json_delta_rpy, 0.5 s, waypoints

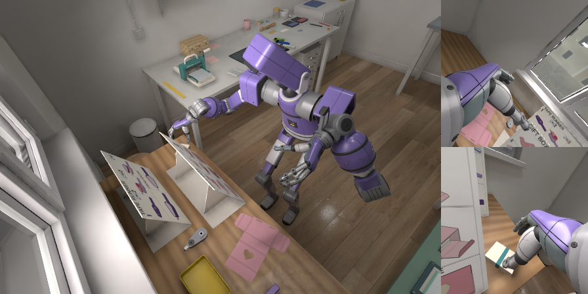R 447 -438 90, 30 7 -95, 56 -82 12, 73, tips 15 3 125, 21 91 126, 4 90 125, -12 91 122. L 494 193 410, 62 -72 -31, -74 -67 9, 96, tips 15 12 123, 21 -106 124, 4 -106 125, -13 -107 122. Base. Camera 935 414 1001, -46 -51 -73, -67 74 -9

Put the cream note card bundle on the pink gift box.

{"right": {"position": {"x": 3.2, "y": 4.8, "z": -67.7}, "rotation": {"roll": 1.2, "pitch": 0.7, "yaw": -12.4}, "grip": 0.75, "thumb": {"thumb_x": 0.1, "thumb_y": 0.0, "thumb_z": 0.0}, "index": {"index_x": 0.0, "index_y": 0.2, "index_z": 0.0}, "middle": {"middle_x": 0.0, "middle_y": -0.5, "middle_z": 0.0}, "ring": {"ring_x": 0.0, "ring_y": 0.5, "ring_z": 0.0}}, "left": {"position": {"x": -0.2, "y": 0.0, "z": 0.2}}, "base": {"forward": 0.0, "left": -0.2, "turn_left": 0.0}}
